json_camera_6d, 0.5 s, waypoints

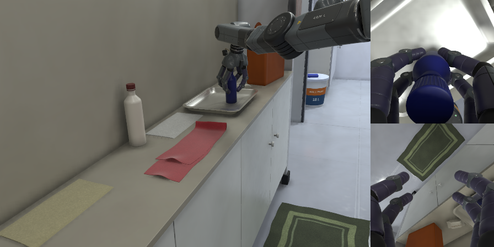R 559 -322 1280, 7 93 36, -95 17 -26, 79, tips 22 -49 176, 22 49 176, -22 49 176, -22 -49 176. L 212 -168 1499, -6 82 58, 89 -22 40, 19, tips 23 18 174, 22 -21 174, -22 -27 176, -22 26 175. Camera 1320, -7 -93 -36
{"right": {"position": [0.559, -0.322, 1.280], "rotation": [0.307, 0.323, -0.895, -0.949, 0.169, -0.265], "gripper": 0.079, "thumb": [0.022, -0.049, 0.176], "index": [0.022, 0.049, 0.176], "middle": [-0.022, 0.049, 0.176], "ring": [-0.022, -0.049, 0.176]}, "left": {"position": [0.212, -0.168, 1.499], "rotation": [-0.455, -0.535, 0.712, 0.889, -0.221, 0.402], "gripper": 0.019, "thumb": [0.023, 0.018, 0.174], "index": [0.022, -0.021, 0.174], "middle": [-0.022, -0.027, 0.176], "ring": [-0.022, 0.026, 0.175]}}

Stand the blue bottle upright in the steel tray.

{"right": {"position": [0.558, -0.322, 1.280], "rotation": [0.307, 0.323, -0.895, -0.949, 0.169, -0.264], "gripper": 0.080, "thumb": [0.022, -0.050, 0.176], "index": [0.022, 0.050, 0.176], "middle": [-0.022, 0.050, 0.176], "ring": [-0.022, -0.050, 0.176]}, "left": {"position": [0.212, -0.168, 1.499], "rotation": [-0.455, -0.535, 0.712, 0.889, -0.221, 0.402], "gripper": 0.042, "thumb": [0.022, 0.031, 0.176], "index": [0.022, -0.031, 0.176], "middle": [-0.022, -0.031, 0.176], "ring": [-0.022, 0.031, 0.176]}}
